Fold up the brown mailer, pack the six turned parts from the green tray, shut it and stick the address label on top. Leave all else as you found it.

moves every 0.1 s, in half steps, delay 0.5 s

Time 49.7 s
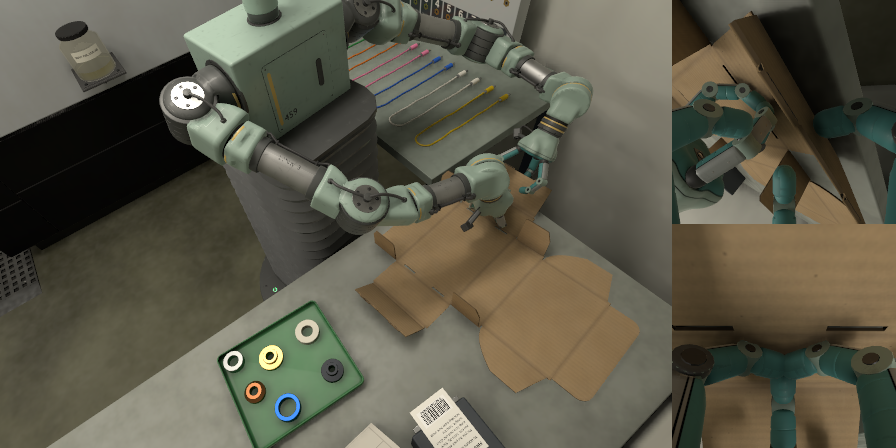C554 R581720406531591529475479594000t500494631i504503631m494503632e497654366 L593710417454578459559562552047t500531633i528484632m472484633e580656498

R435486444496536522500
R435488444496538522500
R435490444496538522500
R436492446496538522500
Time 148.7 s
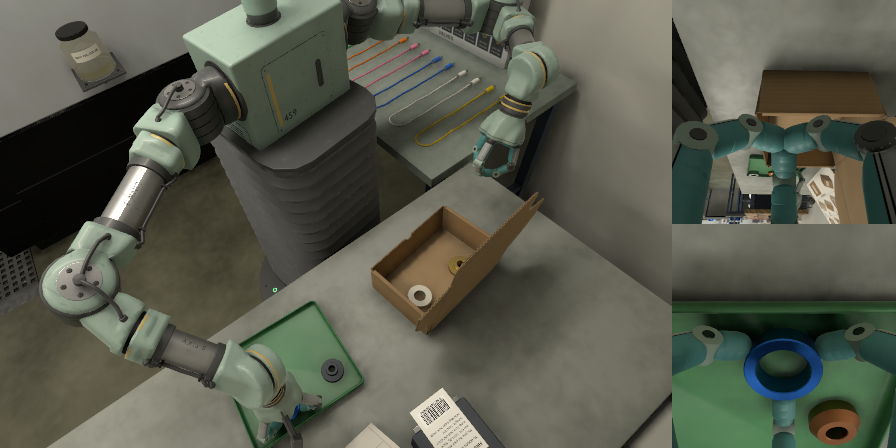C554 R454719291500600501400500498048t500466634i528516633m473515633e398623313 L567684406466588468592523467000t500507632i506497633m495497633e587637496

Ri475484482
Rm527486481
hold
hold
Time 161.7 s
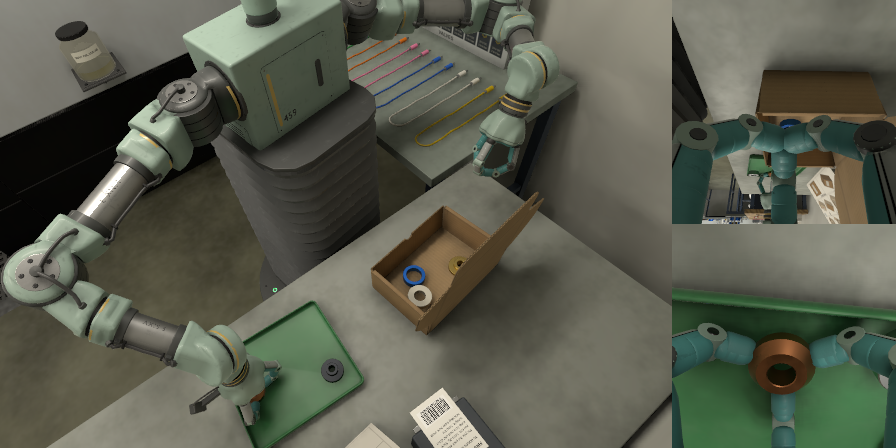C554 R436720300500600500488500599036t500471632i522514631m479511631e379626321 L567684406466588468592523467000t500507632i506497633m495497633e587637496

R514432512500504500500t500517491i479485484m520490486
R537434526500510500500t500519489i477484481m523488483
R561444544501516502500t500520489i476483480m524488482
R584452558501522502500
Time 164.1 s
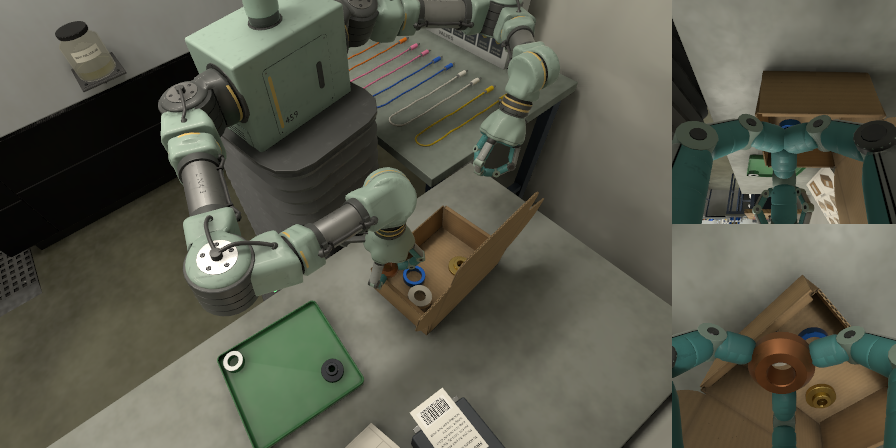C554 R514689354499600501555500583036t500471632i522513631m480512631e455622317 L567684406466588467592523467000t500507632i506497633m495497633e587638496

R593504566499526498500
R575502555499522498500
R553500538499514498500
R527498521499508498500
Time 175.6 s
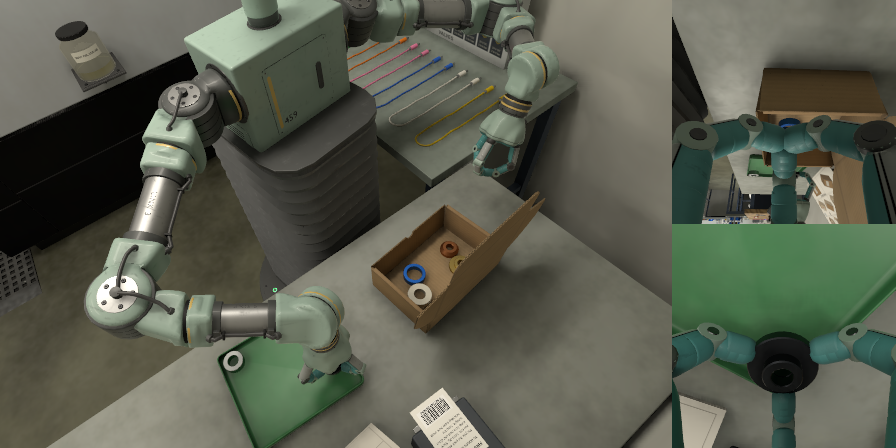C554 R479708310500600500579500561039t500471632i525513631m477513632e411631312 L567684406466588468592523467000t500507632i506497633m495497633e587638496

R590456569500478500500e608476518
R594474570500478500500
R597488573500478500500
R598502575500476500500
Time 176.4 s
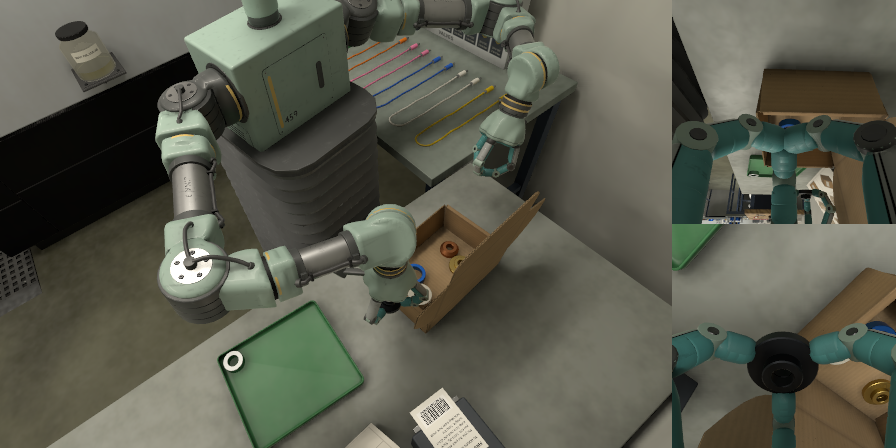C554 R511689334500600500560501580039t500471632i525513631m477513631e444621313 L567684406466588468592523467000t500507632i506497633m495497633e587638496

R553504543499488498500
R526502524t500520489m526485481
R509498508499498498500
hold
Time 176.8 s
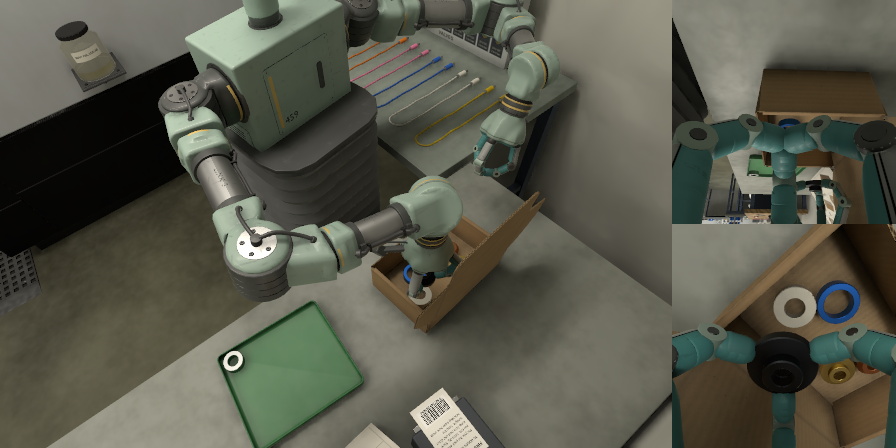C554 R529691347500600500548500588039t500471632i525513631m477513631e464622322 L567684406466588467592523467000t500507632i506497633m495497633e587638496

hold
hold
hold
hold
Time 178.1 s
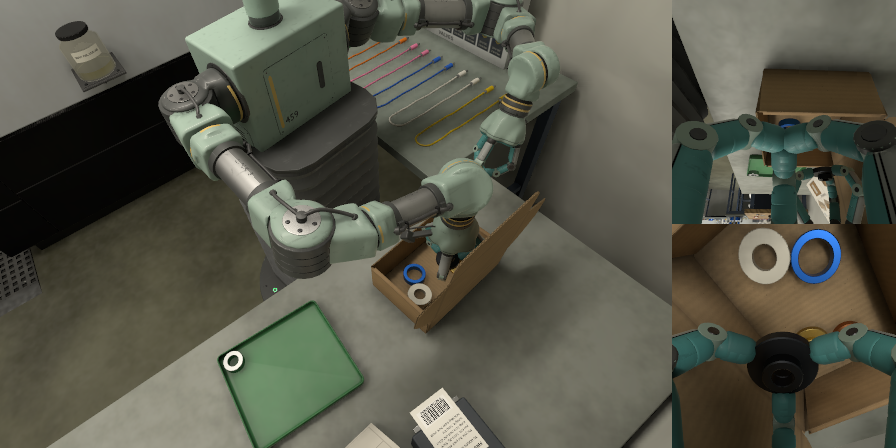C554 R541693356500600500540500592039t500471632i525513631m477513632e476624329 L567684407466588467592523467000t500507632i506497633m495497633e587638496

R495558506
R497570503
R496576501
R496572501
R496562501
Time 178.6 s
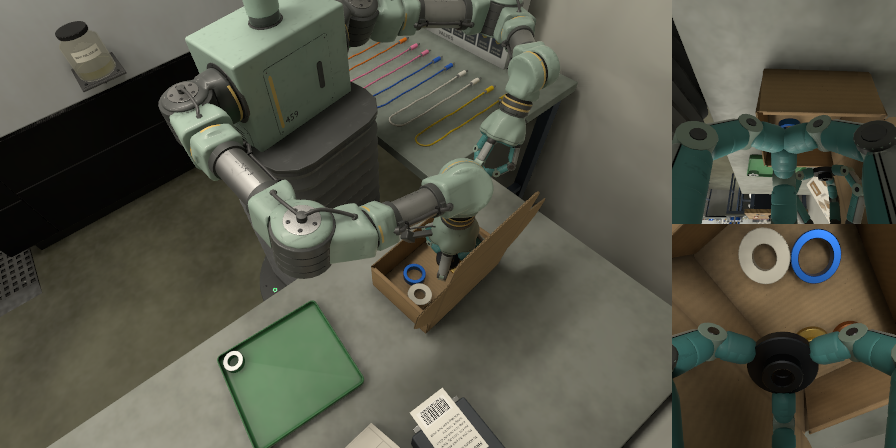C554 R541694356500600500539500592039t500471632i525513631m477513632e476625330 L567684407466588467592523467000t500507632i506497633m495497633e587638496

R496552501
R496540501
R498532501
R498522501
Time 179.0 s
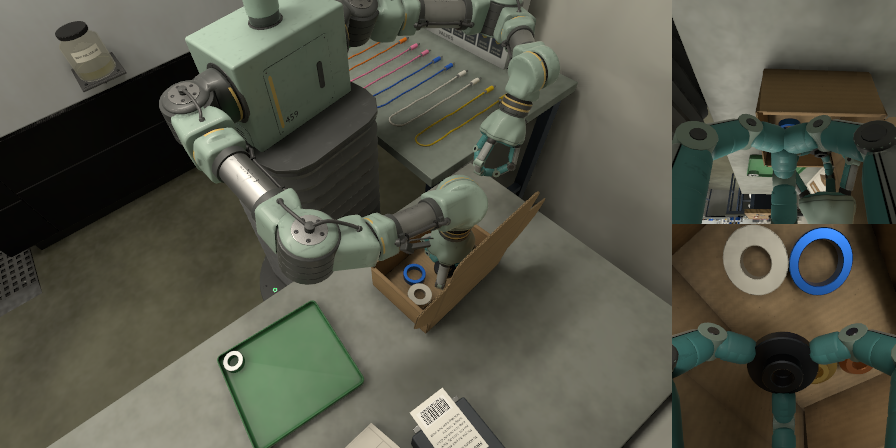C554 R541707357500600500539500592039t500471632i525513631m477513632e477634331 L567684406466588467592523467000t500507632i506497633m495497633e587638496

R498514501
R496506501
hold
hold
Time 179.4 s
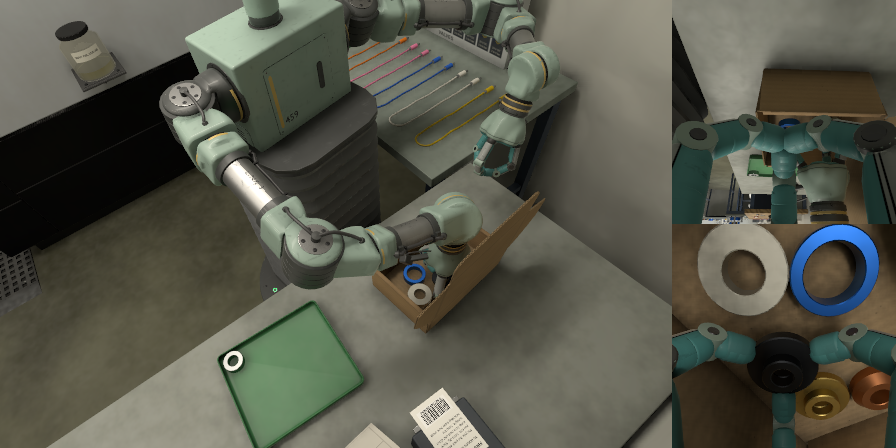C554 R540716357499600500539500592039t500471632i525513631m477513632e477639332 L567684406466588467592523467000t500507632i506497633m495497633e587638496

hold
R498494501t500516492i478490487m520488487
R498490501t500506498i492496497m508495497
R498486501t500499500i500500501m500500501
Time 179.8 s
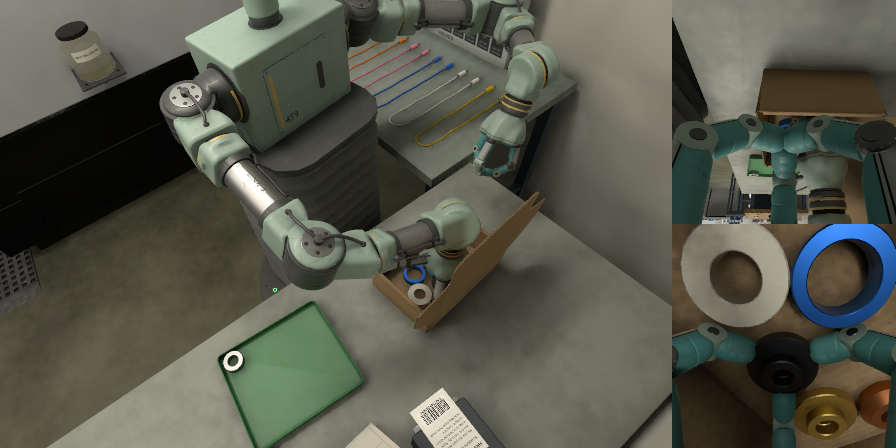C554 R541720357500600500539500592039t500471632i525513631m477513632e477642333 L567684406466588467592523467000t500507632i506497633m495497633e587638496

R498484501t500498500i501501500m499501500
R498478499t500497501i502501500m498501499
R496470499t500497502i503501501m498502499
R496448501i504502503m495503503
R496426501
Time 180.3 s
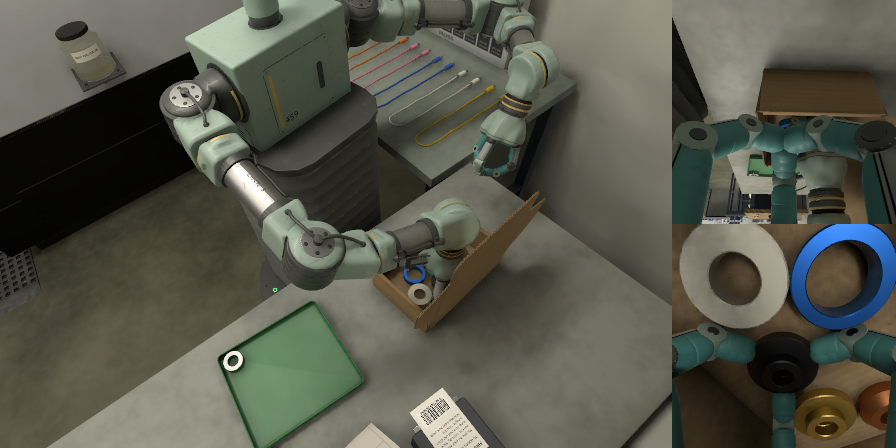C554 R541720357500600500539500592040t500470632i525513632m477513632e477642333 L567684406466588467592523467000t500507632i506497633m495497633e587638496

R498400499i501502502
R491390497502498499500
R472400490502496499500i500501500
R447426483500492500500
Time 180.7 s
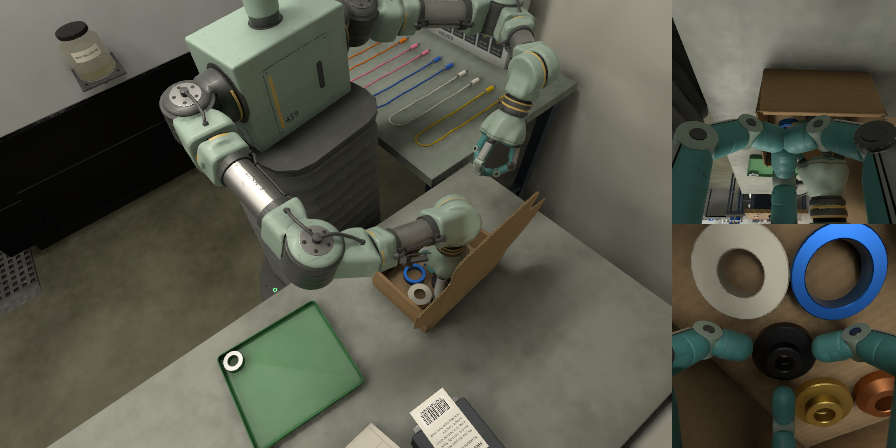C554 R541716357500600500539500592047t500467634i528515633m474515632e477638332 L567684407466588467592523467000t500507632i506497633m495497633e587638496

R416462469500488500500
R392486461501482502500
R380502457501480502500
R377506458501480502500
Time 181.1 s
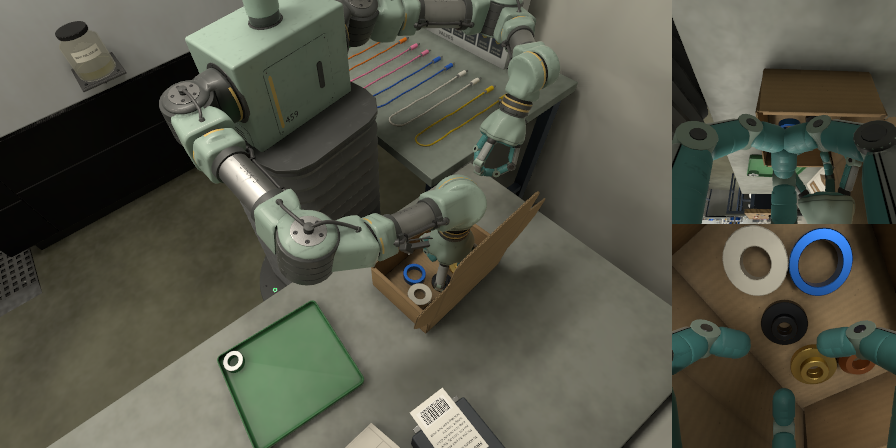C554 R540701357500600500539500592052t500466635i530517636m471517636e476629330 L567684407466588467592523467000t500507632i506497633m495497633e587638496

R379506457500482500500
R378506455500482500500
R378506455500480500500
R378506455501480502500
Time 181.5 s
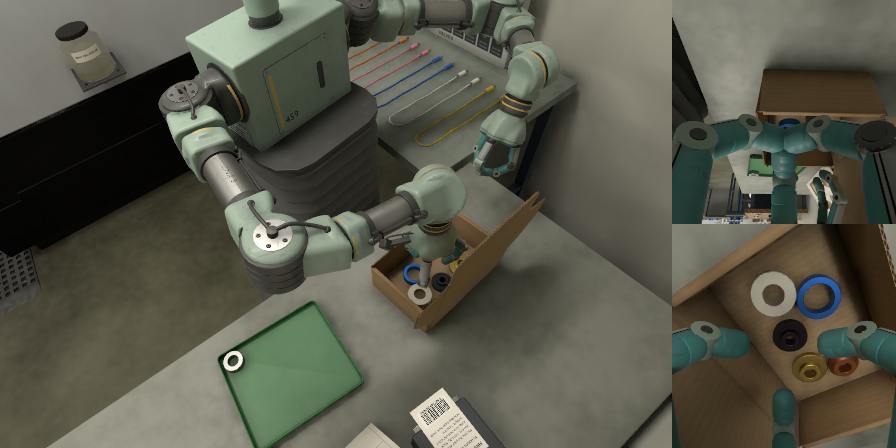C554 R525692351500600500530500595052t500466635i530517635m471517636e459622319 L567684406466588467592523467000t500507632i506497633m495497633e587638496

R379504457501480502500
R379506457501480502500
R379506457500480500500
R379506457500480500500e370490512
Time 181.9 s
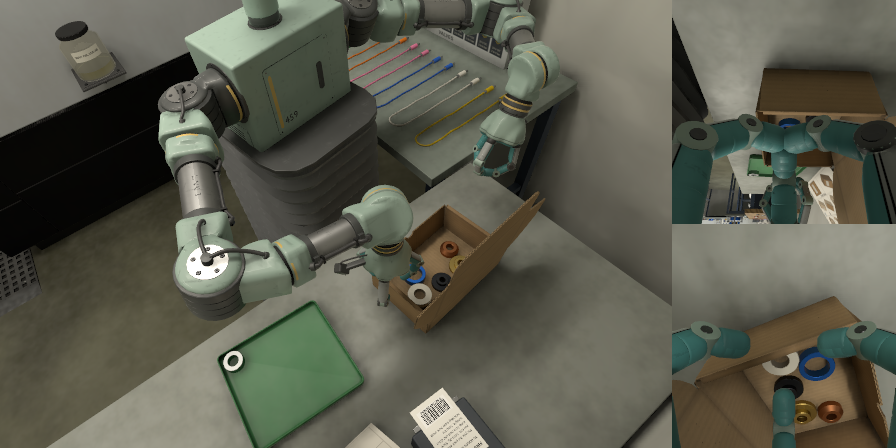C554 R506693344501600500520500598052t500466635i530517635m471517636e443622313 L567684406466588467592523467000t500507632i506497633m495497633e587638496

R379504457500482500500e370490520
R379504457501482502500e373492530
R379506457501482502500e374500538
R379506457500480500500e378502547
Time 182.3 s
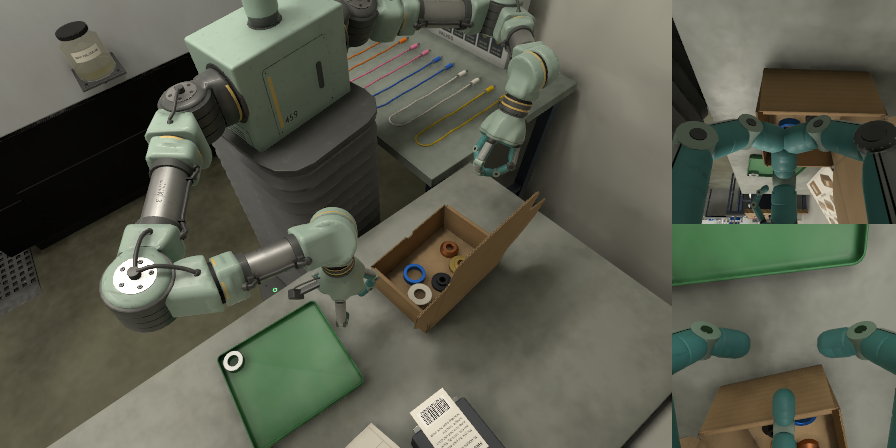C554 R484694336500600500507500600052t500466635i530517635m471517636e420621310 L567684406466588467592523467000t500507632i506497633m495497633e587638496

R380506457498480501500
R380506457498480501500
R383504458498480501500
R386504461500482500500
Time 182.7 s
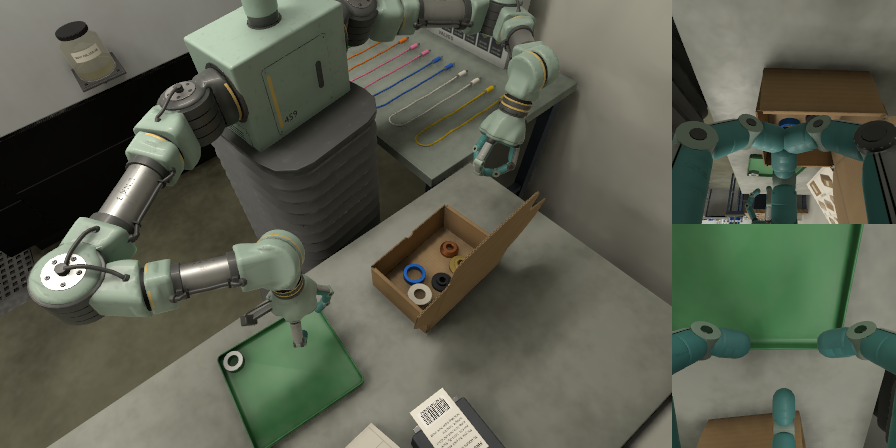C554 R459696326500600501494499600052t500466635i530517635m471517636e389619316 L567684406466588467592523467000t500507632i506497633m495497633e587638496

R407504467501486502500
R432502476501488502500
R463500488
hold
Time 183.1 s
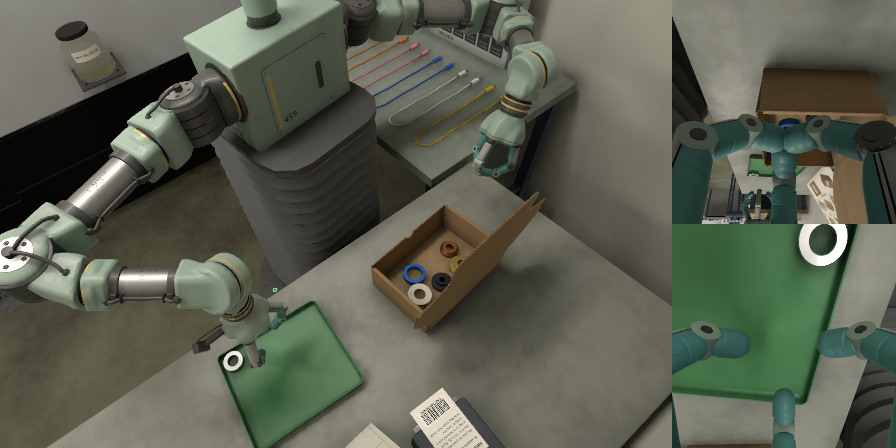C554 R437697318500600500481500598052t500466635i530517635m471517636e367621328 L567684406466588467592523467000t500507632i506497633m495497633e587638496

R498498501498500501500
hold
hold
hold
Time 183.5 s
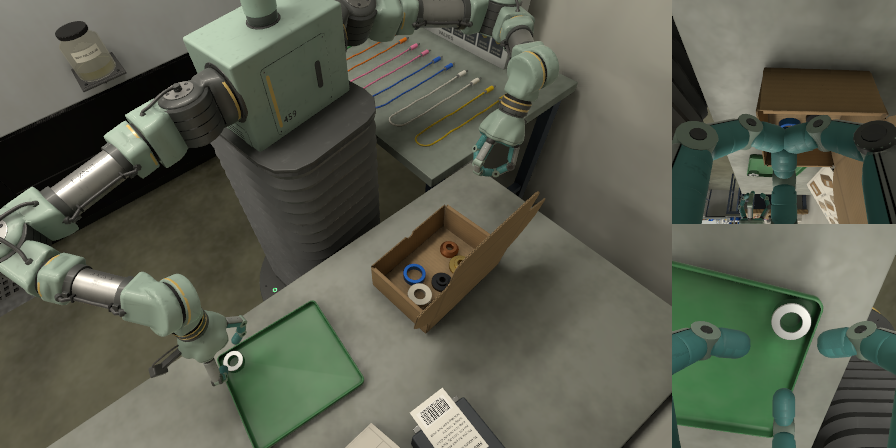C554 R421698312500600501472499596052t500466635i530517635m471517636e357622336 L566684406466588467592523467000t500507632i506497633m495497633e587638496

hold
R501496504
R503496503
hold
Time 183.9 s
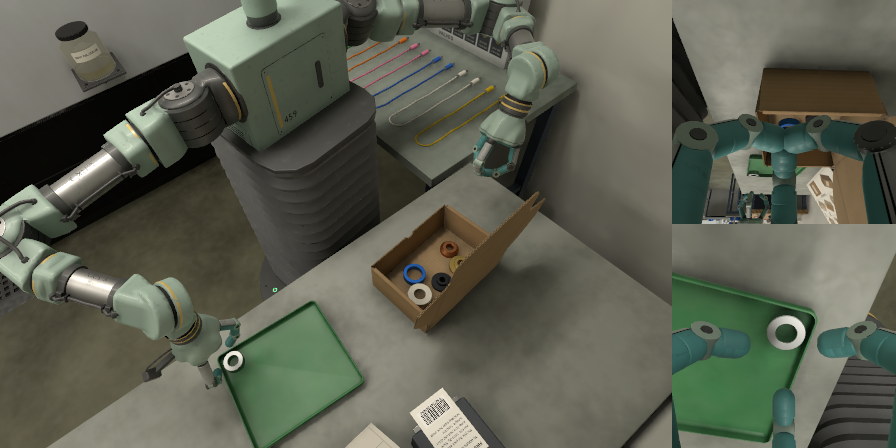C554 R420699312500600500472500596052t500466635i530517635m471517636e357622336 L567684406466588468592523467000t500507632i506497633m495497633e587638496

hold
hold
R511502501499500498500t500498503i504502505m496502505
R527508500t500488511i511506511m489507511
R548516500499500496500t500480511i517510510m483510510
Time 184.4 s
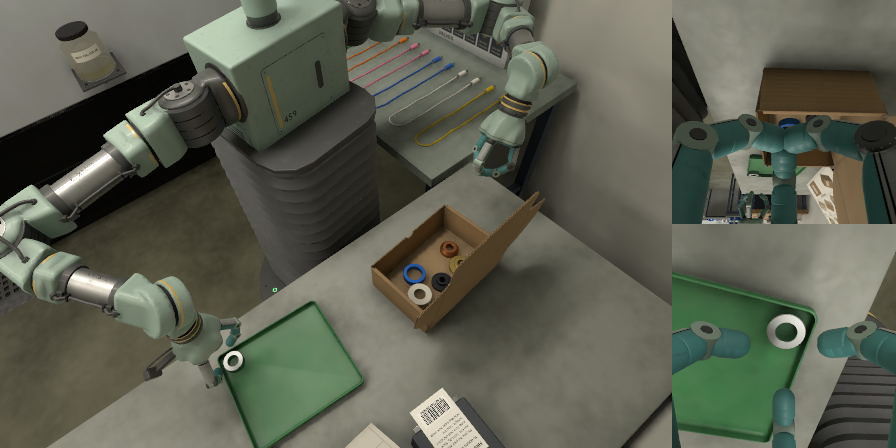C554 R421698312500600500472500596052t500466635i530517635m471517636e357622336 L567684406466588468592523467000t500507632i506497633m495497633e587638496

R561522501498500494500t500478507i521512506m479512506
R565526501498500492500t500483502i515509502
R561530502t500491500
R542534502499500496500t500495500
R523538501
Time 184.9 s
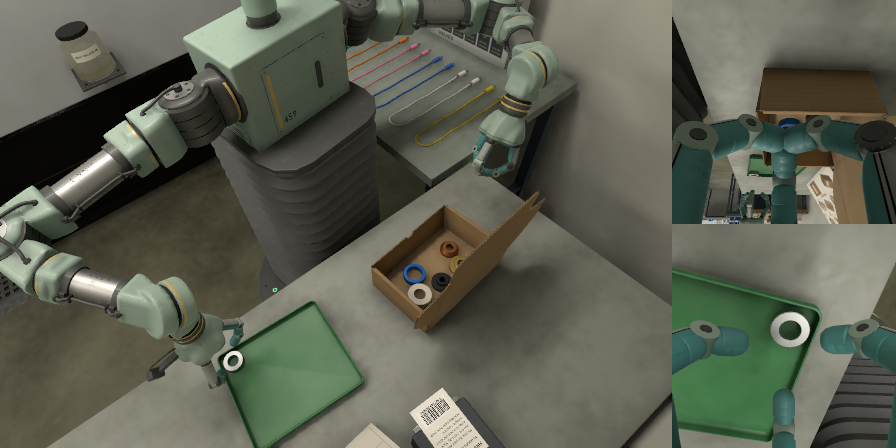C554 R424700312501600500472500596068t500459642i537521643m463521643e360622333 L567684406466588468592523467000t500507632i506497633m495497633e587638496

R507536502t500498500
R501530502499500498500
R499520502
R501512502
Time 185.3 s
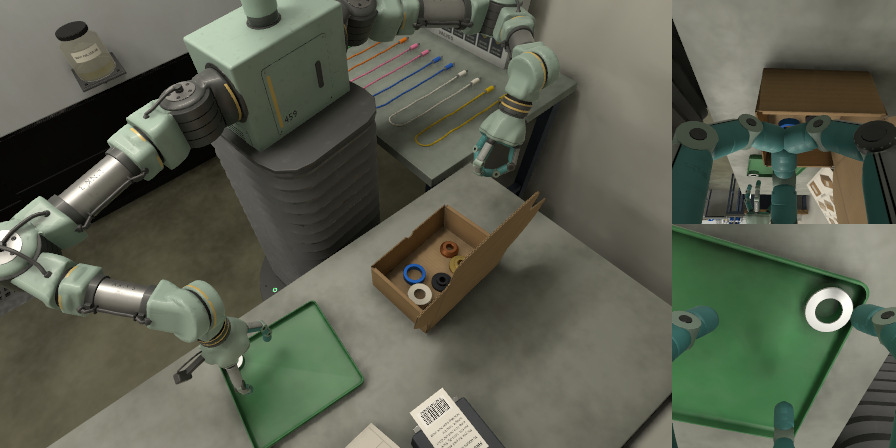C554 R435705312504600499472502596108t500439646i554531647m446531647e369622326 L567684406466588468592523467000t500507632i506497633m495497633e587638496

R502506501e510498493
R506502500e514492490
R514498498e519494488
R522496496
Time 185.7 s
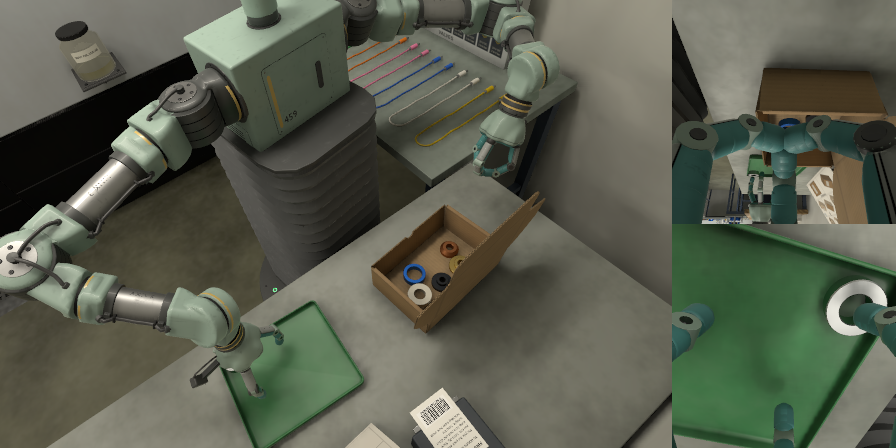C554 R437711312505600499472502596110t500437646i555531647m446531647e371624325 L567684406466588468592523467000t500507632i506497633m495497633e587638496

R529496493
R533496492
R536498493
R534498494
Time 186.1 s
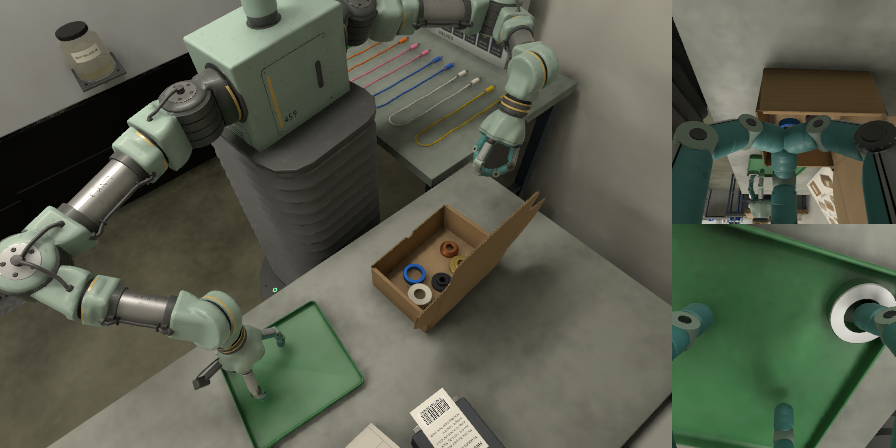C554 R438713311505600499472502596110t500437646i555531647m446531647e373623323 L567684406466588468592523467000t500507632i506497633m495497633e587638496

R528498496
R520496496
R508492500
R499488502
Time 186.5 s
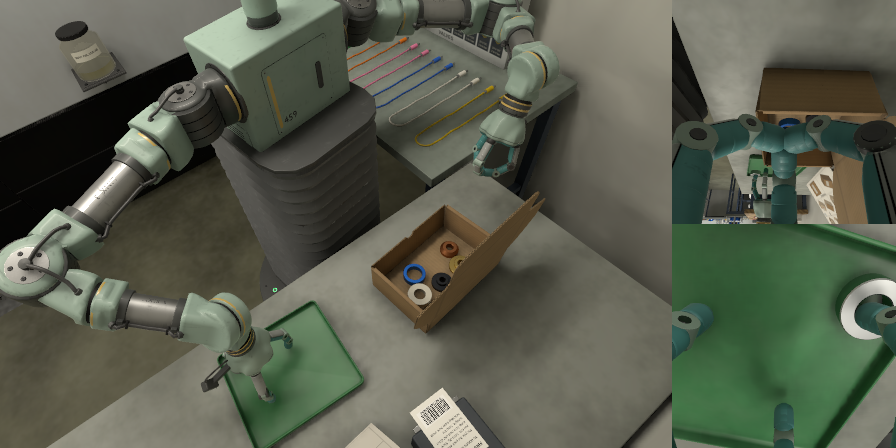C554 R443713310505600499472502596111t500437646i555532647m446531647e377623321 L567684406466588468592523467000t500507632i506497633m495497633e587638496

R495476504
R492466502
R480460502500496500500
R463462503501492502500
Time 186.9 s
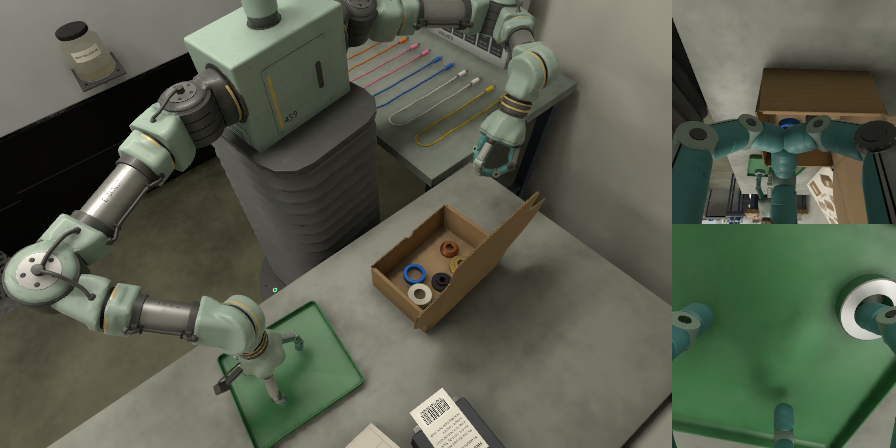C554 R448713309505600499472502596111t500437646i556532647m446531647e382624319 L567684406466588468592523467000t500507632i506497633m495497633e587638496

R439466506500484506500
R423472507500480508500
R422478505500480508500
R439484504502486506500
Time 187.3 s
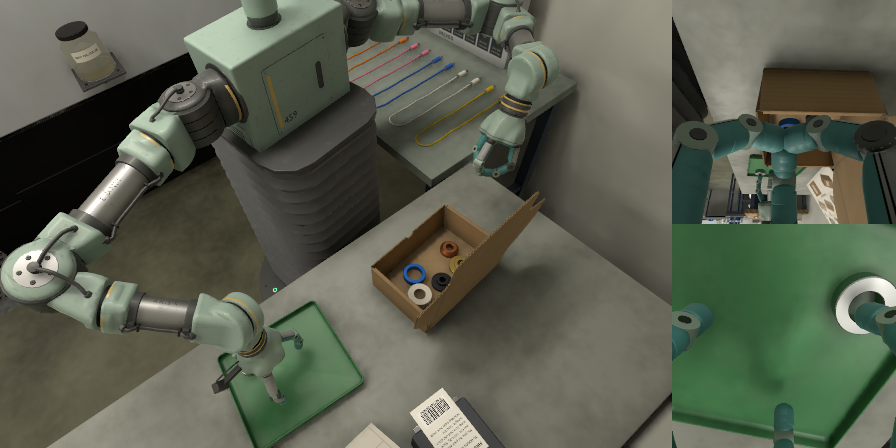C554 R448709309505600499472502596111t500437646i555532647m446531647e380622320 L567684406466588468592523467000t500507632i506497633m495497633e587638496

R465490502501492504500
R486494502
hold
hold
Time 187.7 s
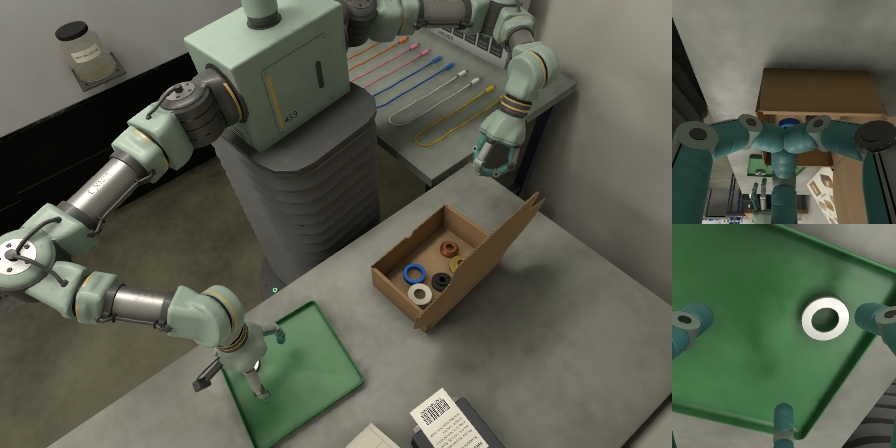C554 R436704310502600499463501593110t500437646i555532647m446531647e369621326 L567684406466588468592523467000t500507632i506497633m495497633e587638496

hold
R500510506t500505500i497498500m504498500
R502524512t500513500i490494500m510494500
R504540520499498498500i490494500m510494500
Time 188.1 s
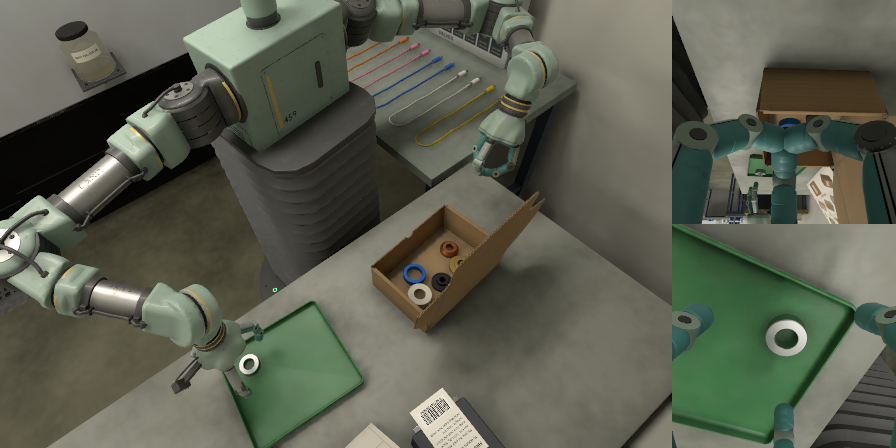C554 R430702310500600500458500591110t500437646i555532647m446531647e366621328 L567684406466588468592523467000t500507632i506497633m495497633e587638496

R506548521i490494500m510494500
R503548518t500504500i490494499m510494498
R501540510500500500500t500503500i490494496m511494495
R499534504t500504500i489494492m511494491
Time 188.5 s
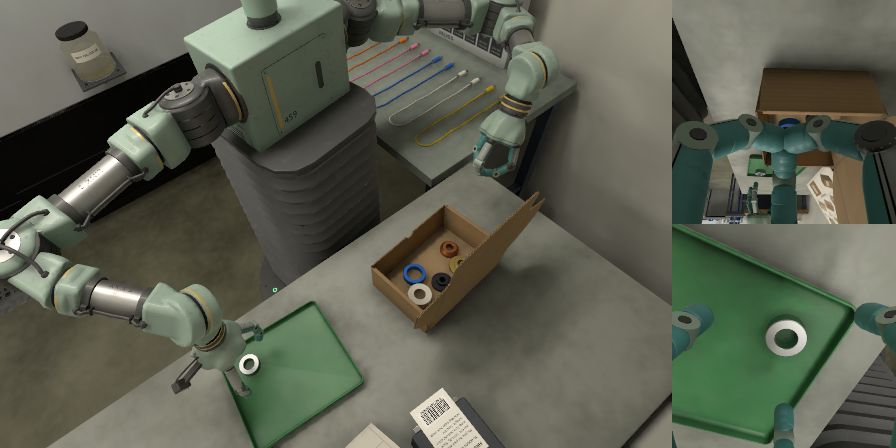C554 R430703310500600500458500591107t500439646i554531647m447530647e366621328 L567684406466588468592523467000t500507632i506497633m495497633e587638496

R501530502t500510495i494497494m506497494
R500524500t500512492i496498494m504498494
R499518502t500510492i497499496
R499508502t500505494
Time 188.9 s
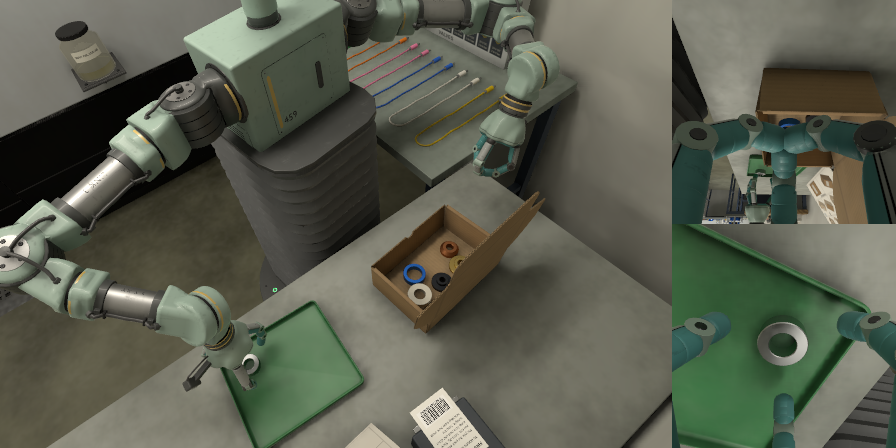C554 R431712313500600500457500590080t500450647i541523646m460523646e369623326 L567684406466588468592523467000t500507632i506497633m495497633e587638496

Rt500504499i496498499m504498499
R499500502t500510498i487492495m514492494
Rt500518494i478487488m522487487
Rt500517492i480488487m520489488
